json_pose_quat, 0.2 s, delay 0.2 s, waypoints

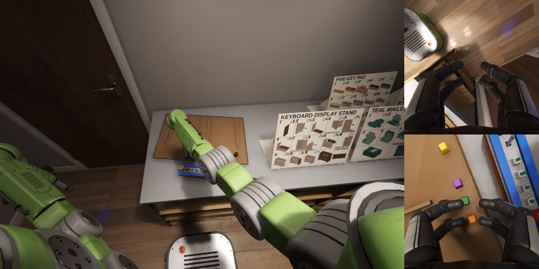R 541 -27 27, -21 -35 -91, -86 51 0, 23, tips 18 -20 130, 18 20 131, -18 20 131, -18 -20 131. L 363 535 139, 0 0 -100, 54 84 0, 31, tips 18 23 147, 18 -23 147, -18 -24 146, -18 23 146. Base. Head -6 52. Camera 108 -5 763, 61 -6 -79, -10 -100 0
{"right": {"position": [0.541, -0.027, 0.027], "rotation": [0.182, 0.485, -0.849, 0.104], "gripper": 0.023, "thumb": [0.018, -0.020, 0.130], "index": [0.018, 0.020, 0.131], "middle": [-0.018, 0.020, 0.131], "ring": [-0.018, -0.020, 0.131]}, "left": {"position": [0.363, 0.535, 0.139], "rotation": [0.000, 0.279, 0.960, 0.001], "gripper": 0.031, "thumb": [0.018, 0.023, 0.147], "index": [0.018, -0.023, 0.147], "middle": [-0.018, -0.024, 0.146], "ring": [-0.018, 0.023, 0.146]}, "base": [0.000, 0.000, 0.000], "head": [-0.096, 0.909]}

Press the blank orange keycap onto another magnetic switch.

{"right": {"position": [0.541, -0.026, 0.009], "rotation": [0.180, 0.487, -0.848, 0.102], "thumb": [0.018, -0.019, 0.131], "index": [0.018, 0.019, 0.131], "ring": [-0.018, -0.019, 0.131]}, "left": {"position": [0.363, 0.535, 0.138], "rotation": [0.001, 0.279, 0.960, 0.002], "thumb": [0.019, 0.023, 0.147]}, "base": [0.000, 0.000, -0.001], "head": [-0.097, 0.908]}
